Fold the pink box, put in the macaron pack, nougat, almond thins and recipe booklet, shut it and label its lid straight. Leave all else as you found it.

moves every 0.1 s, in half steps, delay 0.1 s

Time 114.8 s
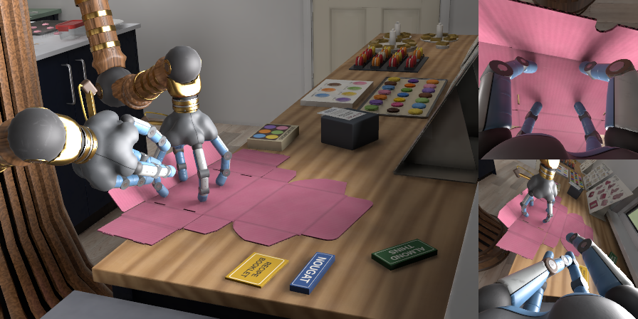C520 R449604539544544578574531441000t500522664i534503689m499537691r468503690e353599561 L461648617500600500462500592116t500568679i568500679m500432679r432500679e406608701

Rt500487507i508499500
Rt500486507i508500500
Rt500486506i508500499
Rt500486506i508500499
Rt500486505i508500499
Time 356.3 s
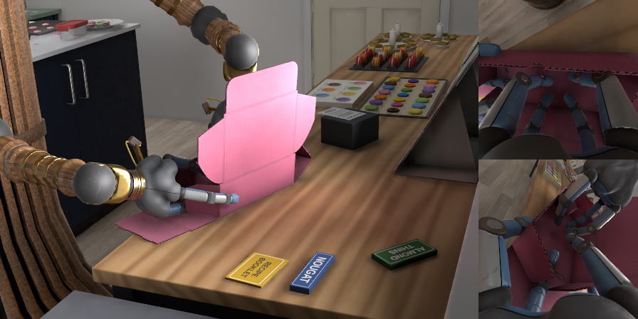C520 R467643599566534567571500430159t500420679i532505689m500598679r482508685e344616623 L487643620491598484501517599057t500546681i531500678m500469678r467500678e471574733

R500504500t500516499 L495450503t500515496i518500500m500482500r483500500e513480505
R500502500t500521499 L497452502t500507498r488500500
R499502498t500525499m501490502 L497454500498500501500t500501500
R497504495 L499454498498500504500t500491502
R494504492507500495500 L501452502495498506500t500487503
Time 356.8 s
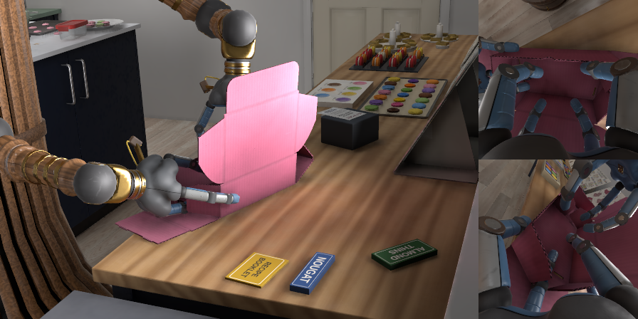C520 R467643599567533567571500429158t500420678i532505689m498598679r479507686e344616624 L486630621491598483500517599103t500569676i554500679m500446679r446500679e474570735

R495506489506498498500 L503452505491498509500t500489502
R494506487506496498500 L507452510491498511500t500494501
R493504483 L506454513491498511500e504492519
R492504479506496498500 L506460513490496510500
R492504479506494498500 L506468513490496510500
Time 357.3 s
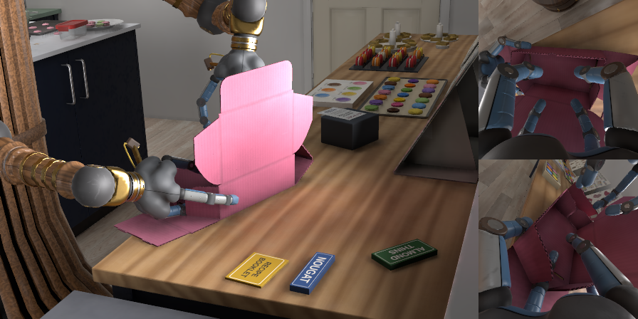C520 R466643596566533568572499431156t500423679i532505689m497598679r478509686e344617620 L487616623483596475497524597090t500555678i554500679m500445679r446500679e475568739

R491506477506494498500 L509478513491496511500
R491506477506494498500 L508490514491496511500
R490506475506494498500 L510498518489494512500
R490508475506494498500 L511502519489494512500
R492508474506494498500 L516504523488494511500
